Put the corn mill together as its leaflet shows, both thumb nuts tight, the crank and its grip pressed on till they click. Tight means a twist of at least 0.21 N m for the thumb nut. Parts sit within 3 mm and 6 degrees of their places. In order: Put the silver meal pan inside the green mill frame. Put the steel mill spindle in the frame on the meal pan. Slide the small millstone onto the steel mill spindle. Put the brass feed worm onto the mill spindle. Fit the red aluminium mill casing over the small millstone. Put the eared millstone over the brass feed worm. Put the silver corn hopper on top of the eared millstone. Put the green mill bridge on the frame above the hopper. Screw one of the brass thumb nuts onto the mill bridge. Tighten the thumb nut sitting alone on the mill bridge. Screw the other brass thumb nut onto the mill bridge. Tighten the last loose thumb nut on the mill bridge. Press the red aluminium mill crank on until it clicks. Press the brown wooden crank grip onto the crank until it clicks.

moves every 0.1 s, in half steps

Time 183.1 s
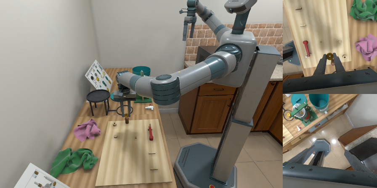C531 R597567591500600500563500577128e655528646 L473654447500600500400500494028e520569377

L526408612500452500500
L524410612500452500500
L521412613500450500500
L525416618500450500500
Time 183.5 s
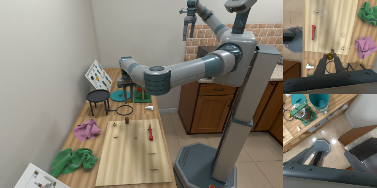C531 R597567591500600500563500577128e655528646 L477639465500600500405499467028e513565388

L528422620500450500500e456468594
L530428623500450500500e456466602
L530434623500450500500e460466607
L529442627502450500500e465470612
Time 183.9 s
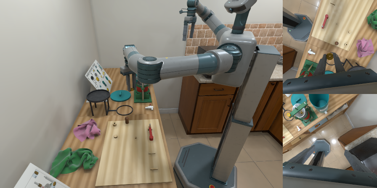C531 R597567591500600500563500577128e655528646 L481628485500600499418499442028e506559404

L531452629502450500500
L532462633502450500500
L532464635502450500500
L531474639500452500500
